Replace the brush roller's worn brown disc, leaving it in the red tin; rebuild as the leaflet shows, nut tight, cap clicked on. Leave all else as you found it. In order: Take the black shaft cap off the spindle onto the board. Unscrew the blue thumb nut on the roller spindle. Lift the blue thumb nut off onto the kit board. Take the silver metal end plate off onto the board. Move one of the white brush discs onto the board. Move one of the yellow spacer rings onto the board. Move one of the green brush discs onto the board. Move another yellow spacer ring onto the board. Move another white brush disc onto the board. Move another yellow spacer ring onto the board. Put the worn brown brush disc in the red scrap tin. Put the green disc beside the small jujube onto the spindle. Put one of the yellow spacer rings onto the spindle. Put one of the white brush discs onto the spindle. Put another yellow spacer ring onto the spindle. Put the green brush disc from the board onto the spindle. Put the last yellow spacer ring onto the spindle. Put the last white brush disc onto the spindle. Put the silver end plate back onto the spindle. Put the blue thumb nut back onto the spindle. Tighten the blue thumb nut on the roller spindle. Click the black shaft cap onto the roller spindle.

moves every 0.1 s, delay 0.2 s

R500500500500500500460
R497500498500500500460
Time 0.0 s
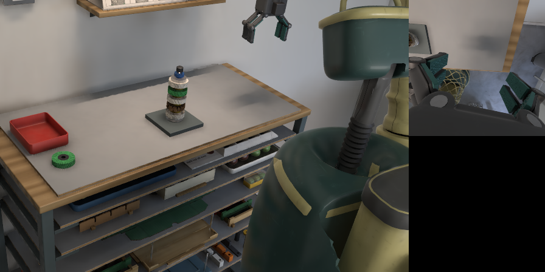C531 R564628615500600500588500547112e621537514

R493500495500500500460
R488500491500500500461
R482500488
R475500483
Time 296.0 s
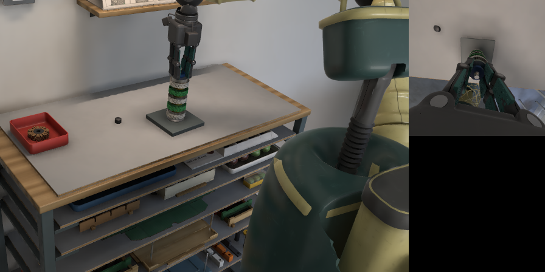C531 R501645575500600500592500539025e619566563

R500502498500537499500e493483479
R500502498500537499500e493484478
R500502498500537500500e492484477
R500502499500536500500e491485476
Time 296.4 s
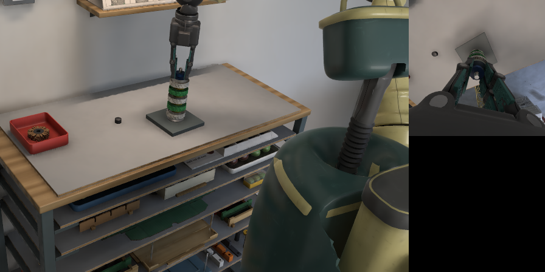C531 R502645575500600500600500491024e617560557

R500502499500530499500e492488480
R500502499500522499500e494491485
R500501499500512500500e496495492
hold
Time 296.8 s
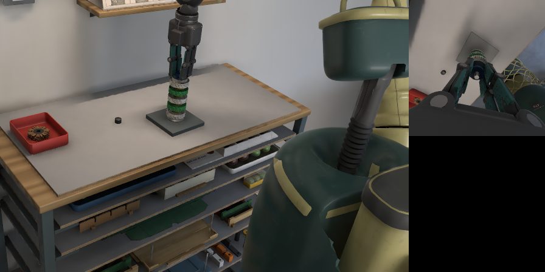C531 R502645575500600500582500443024e613553546

hold
R500503499500507499500
R500503499500515499500
R500503499500518500500
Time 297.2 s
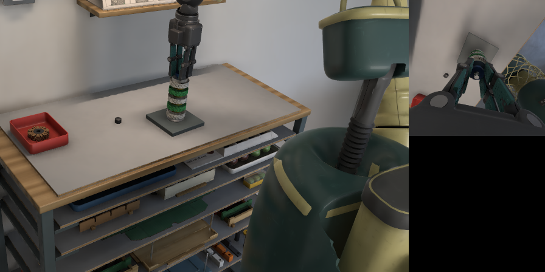C531 R502645575500600500579500439024e613553545

R500503499500518500500e494494488
R500503499500519499500e493495488
R500503499500519499500e493495487
R500503499500518499500e492495487
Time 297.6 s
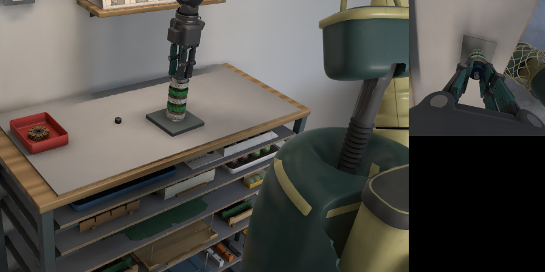C531 R502645575500600500560500420024e611550540

R500503499500518499500e492494486
R500503499500519499500e491495486
R500503499500519499500
R500503499500518499500
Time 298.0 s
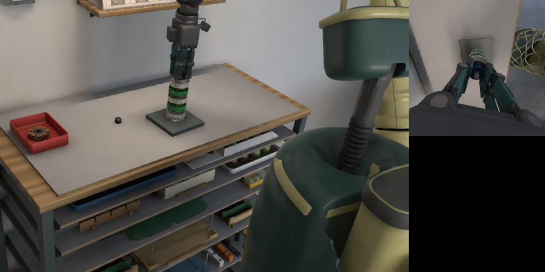C531 R502645575500600500536500407024e608548535

R500503499500518499500
R500503499500519500500
R500503499500519500500e491497487
R500503499500519499500e492497488
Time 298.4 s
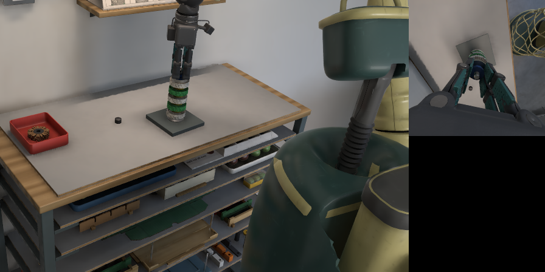C531 R502645575500600500509500400024e605545528

R500503499500517499500
R500503499500511499500
hold
hold
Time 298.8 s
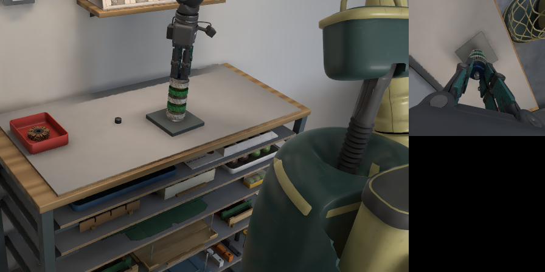C531 R502645575500600500483500401024e601544522

R500501499
R500500499500500500522
R500499499
hold
hold
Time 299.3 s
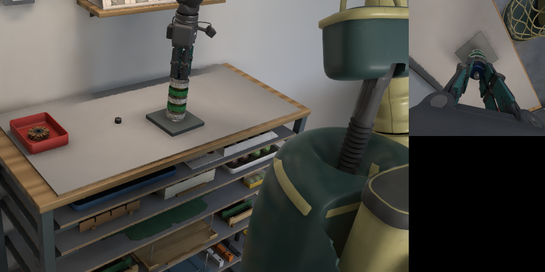C531 R502645575499600500482500402032e601544522

R500500500500499499500
R500500500500493499500
R499500500500485500500
R500500500500476500500e511506521
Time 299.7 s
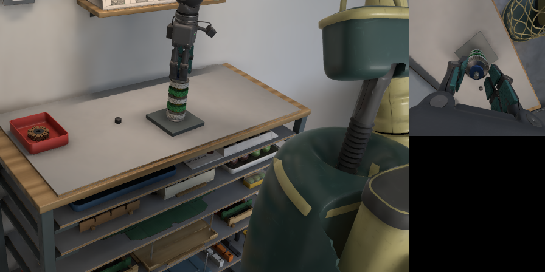C531 R502645575500600500484500401047e601544522

R500500500500469500500
R500501501499463500500
R500500500499459500500e516512533
R500500500500457500500e517514535
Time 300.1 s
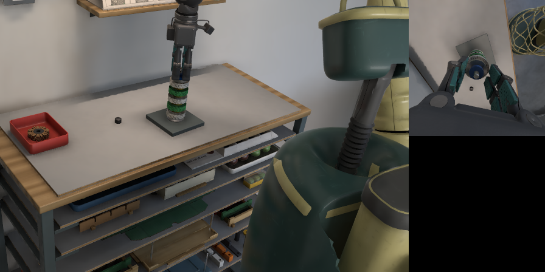C531 R502645575500600500516500401047e605546529

R500500500500456500500e515516533
R500500500500456500500e513517531
R500500500500456500500e512517530
R500500500500456500500e510518529
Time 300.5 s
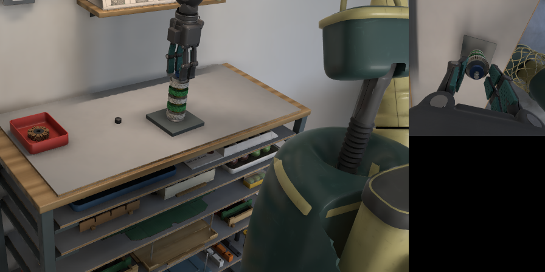C531 R502645575500600500578500437046e613553546

R500501499499457500500e509519528
R500501499499461500500e507518525
R500500500500466500500e505515520
R500500500500473500500e504512515
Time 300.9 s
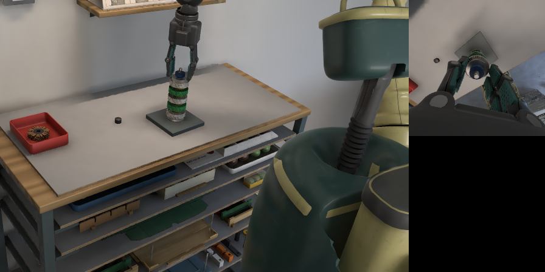C531 R502645575500600500600500496046e618561558

R500500499500480500500e502509511
R500500499500490500500e501505506
R500500499500497500500
hold
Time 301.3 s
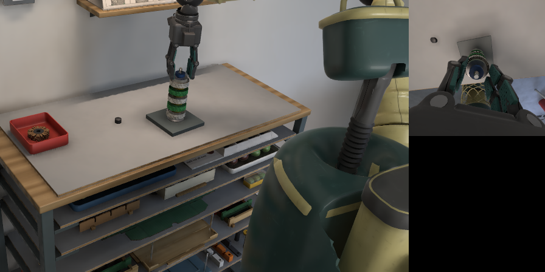C531 R502645575500600500594500533047e619565562

R499500500500500500460
R500500500500500500460
R500500500500500500460
R500500500500501500470
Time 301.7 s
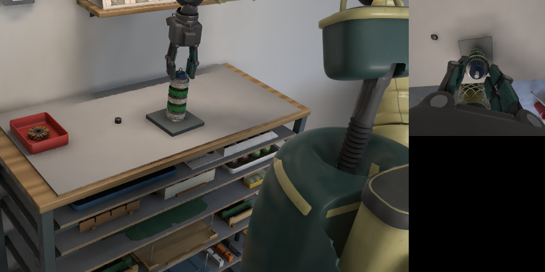C531 R502645575500600500594500534046e619565563

hold
hold
R500502500
R501505500
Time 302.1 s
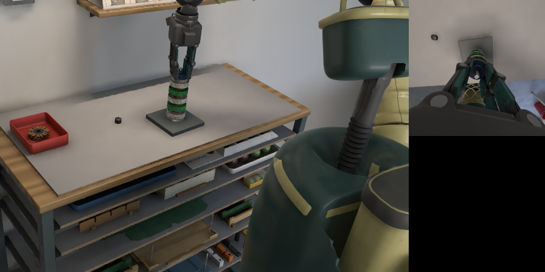C531 R502645575500600500594500534026e619565563

R501505500500503500500
R500506500500506499500
R500506500500507499500
R500506500500508499500
R501506500500508499500
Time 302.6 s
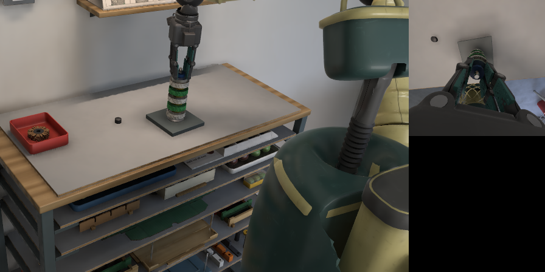C531 R502645575500600500596500528026e619564561

R501506500500508499500
R501506500500508499500e498500499
R500506500500508499500
R500506500500508499500
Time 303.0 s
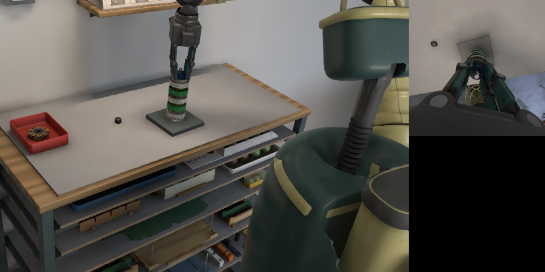C531 R502645575500600500598500519026e619563560

R500506500500508500500
hold
R500506500500503499500
hold
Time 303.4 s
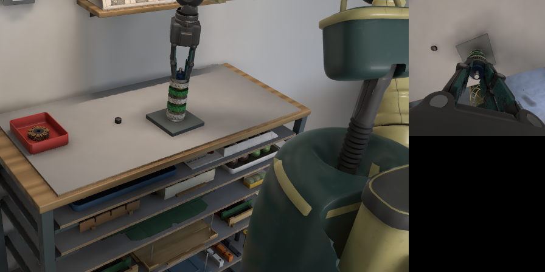C531 R502645575500600500600500510026e618562559

hold
R500506500500504499500
R500506500500507499500
R500505500500509500500
R500505500500509500500
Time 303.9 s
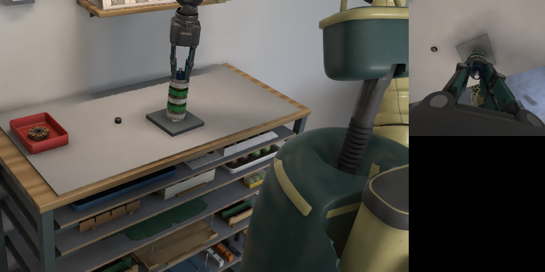C531 R502645575500600501600500507026e618561558

R500505500500509500500
R500506500499509500500
R500506500499509500500e498499499
R500506500500509500500e498499499
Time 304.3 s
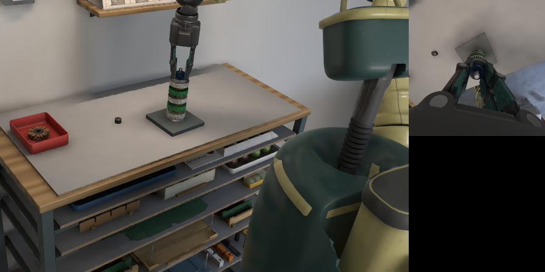C531 R502645575500600501600500498026e617560556

R500506500500509500500
R500506500500509500500
hold
hold
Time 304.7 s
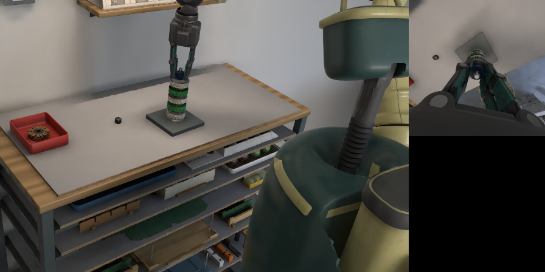C531 R502645575500600500599500488026e617559555

R500506500500506500500
R500506500500509500500
R500506500499510500500
R500506500499510500500
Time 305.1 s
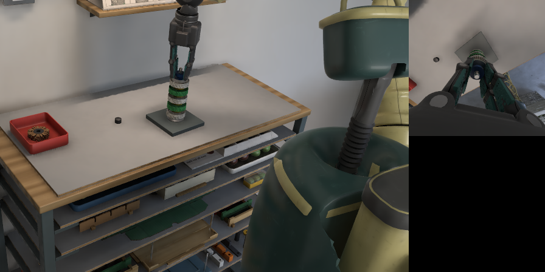C531 R502645575500600501598500482026e616558554

R500506500500510500500
R500506500500510499500
hold
hold
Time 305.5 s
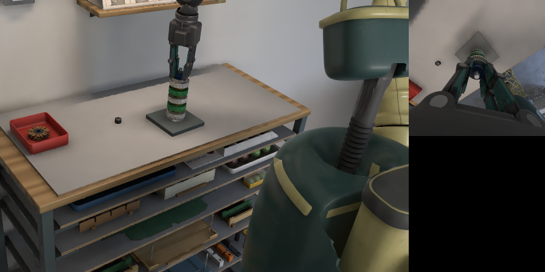C531 R502645575500600500596500473026e616557552

R500503500
R500500500500504500500
R500500500500506500500e500499498
R500500500500509500500e499499497
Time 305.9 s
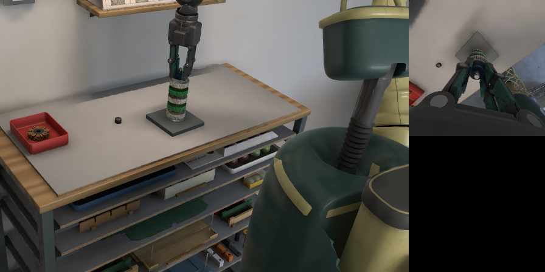C531 R502645575500600500595500469026e615556551

R500500500500510500500e498497495
R500500500500510500500
hold
hold
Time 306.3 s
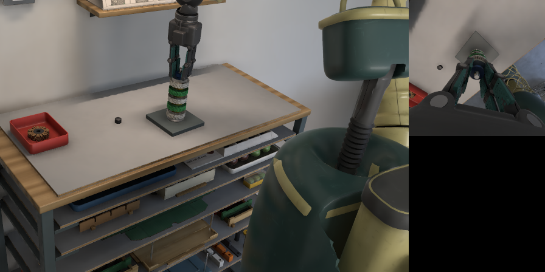C531 R502645575500600500593500462026e615556551

R500500500500503500520
R500501500500502500500
hold
hold
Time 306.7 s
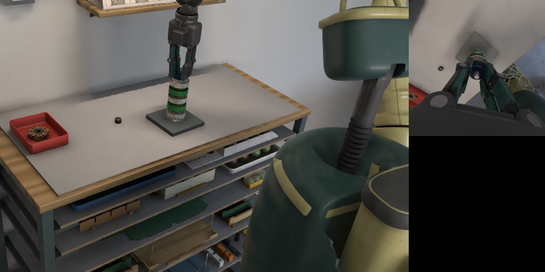C531 R502645575500600500592500460042e615556550

hold
hold
hold
hold
R500494500
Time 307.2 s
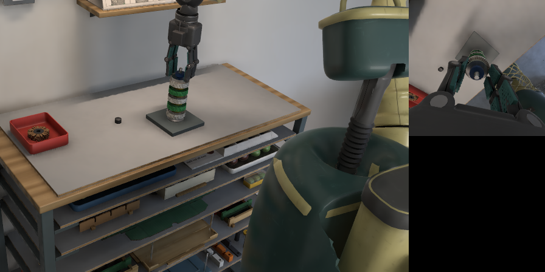C531 R502645575500600500591500459046e615556550

R500488500
R500482499
R499478499e502497497
R493478498500499500500e497499498
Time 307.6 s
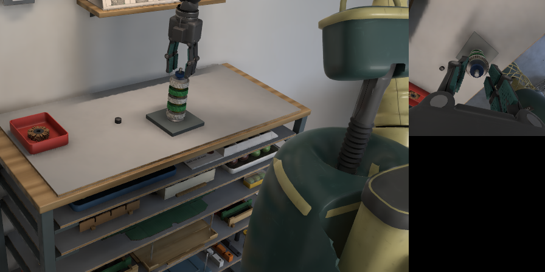C531 R502641575500600500591500459046e616554548

R486482496500497499500e489500497
R472490492500494499500e476504497
R461497488500492500494e466508499
R455501488500491500500e460511499
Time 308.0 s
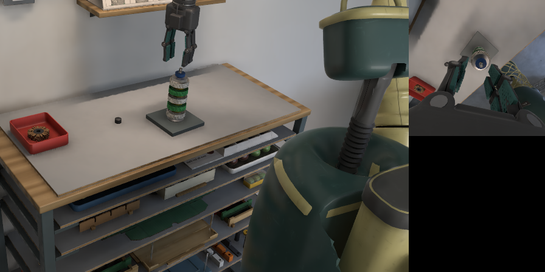C531 R495633573500600500593500463046e611555547

R455501489500491500500e459513498
R455500488500491501500e460515497
R457502488500491501500e461515497
R462507490500491501500e465515498
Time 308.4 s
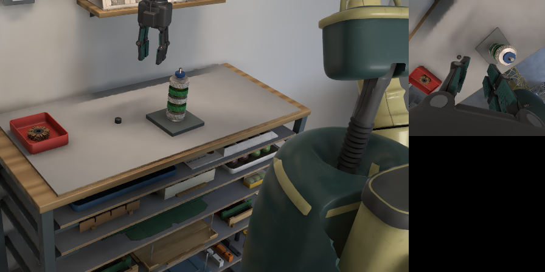C531 R478633569501600500597499474040e597559547

R468514492501491500500e470515499
R477522494501494500500e478514501
R485527495500496501500
R492533497500497501500
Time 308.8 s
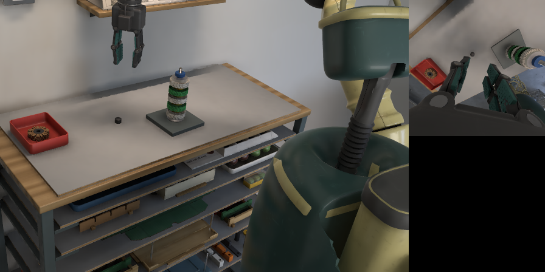C531 R462637566501600500599499487040e581565547

R497538498500497501500
R499541498500497500500e496511510
R501542499500497500500e496513512
R500541500e495513510
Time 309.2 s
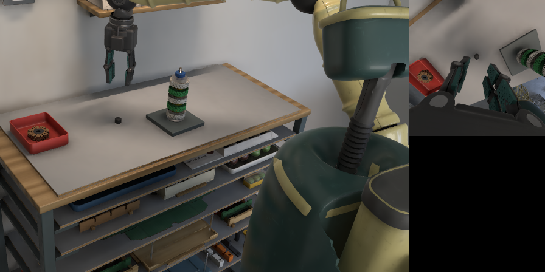C531 R459655565501600500600499492040e576571550

R500540500500498500500e494512509
R500535500500497500500e494511508
R501530500e496510507
R501522501500499501500
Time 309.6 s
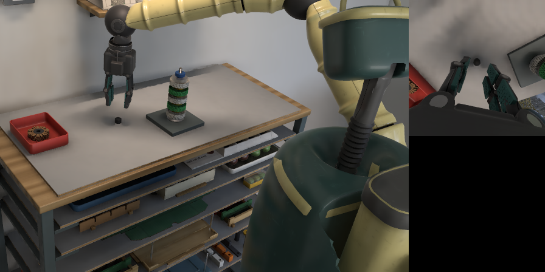C531 R459672565501600500600499496040e573577554

R501514500
R500506499
hold
hold
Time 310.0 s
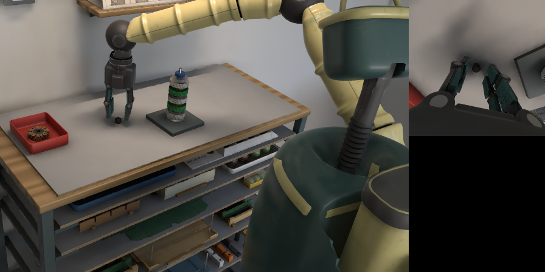C531 R460679565500600500600500497040e572579556

hold
R500503500
R499506499
R499508499
R500508500
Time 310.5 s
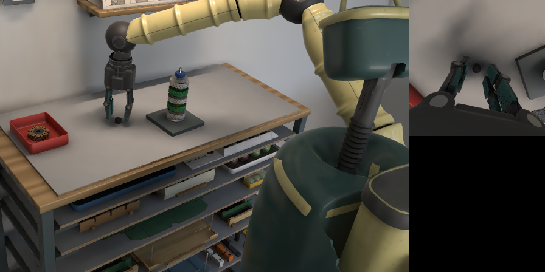C531 R459680565500600500600500497040e571580556

R501508500
R500507500
hold
hold
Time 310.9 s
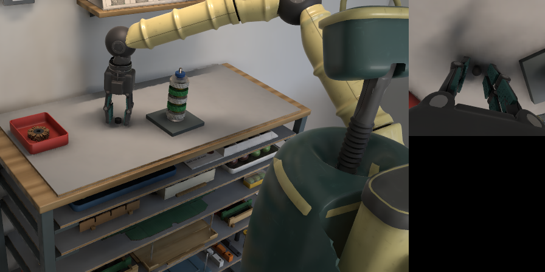C531 R459683565500600500600500497040e571581556

R501500500500499500460
hold
hold
hold
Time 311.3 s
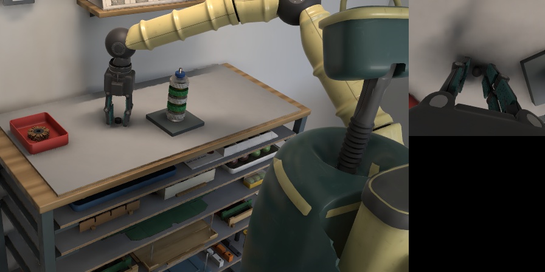C531 R459684565500600500600500498028e571581556

hold
hold
R500494500
R499488499
R499482499
